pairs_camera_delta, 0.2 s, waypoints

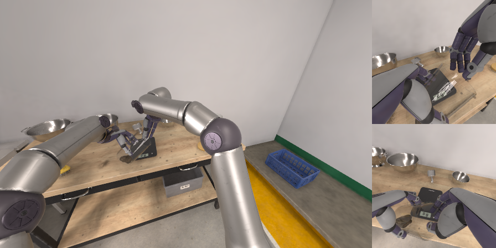R -212 61 638, -36 91 20, -14 -27 95, 21, tips 17 38 137, 25 79 138, 5 71 138, -14 71 134. L -286 122 660, 44 74 51, 18 48 -86, 92, tips 17 0 137, 28 -109 138, 6 -107 138, -17 -104 134. Camera 571, 0 -87 -49

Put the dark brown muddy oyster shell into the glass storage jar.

R: position x=+70 y=-22 z=+10 grip=+21 thumb thumb_x=+0 thumb_y=-13 thumb_z=+0 index index_x=+1 index_y=+4 index_z=+0 middle middle_x=+0 middle_y=+8 middle_z=+0 ring ring_x=-1 ring_y=+8 ring_z=+0 | L: position x=+8 y=-3 z=+2 rotation rx=+0.1 ry=+0.2 rz=-0.4 grip=-14 thumb thumb_x=+2 thumb_y=-40 thumb_z=-3 index index_x=+5 index_y=+19 index_z=+2 middle middle_x=-1 middle_y=+15 middle_z=-1 ring ring_x=-5 ring_y=+6 ring_z=+1
